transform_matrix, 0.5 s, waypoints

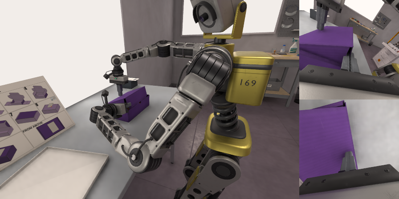R 577 -55 101, 0 0 -100, 100 0 0, 0. L 444 54 97, -5 -98 -20, -98 1 21, 2. Base. Camera 10 643 438, 42 -82 -40, -90 -44 -3
right matrix: -0.001 1.000 0.003 0.577 1.000 0.001 0.002 -0.055 0.002 0.003 -1.000 0.101; gripper: 0.000
left matrix: 0.206 -0.977 -0.050 0.444 -0.204 0.007 -0.979 0.054 0.957 0.211 -0.198 0.097; gripper: 0.002
base: 0.000 0.000 0.000

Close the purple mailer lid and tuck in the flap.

right matrix: -0.002 1.000 0.000 0.532 1.000 0.002 0.000 -0.055 0.000 0.000 -1.000 0.131
left matrix: 0.202 -0.978 -0.046 0.444 -0.207 0.003 -0.978 0.054 0.957 0.207 -0.202 0.093; gripper: 0.000
base: 0.001 0.000 -0.001
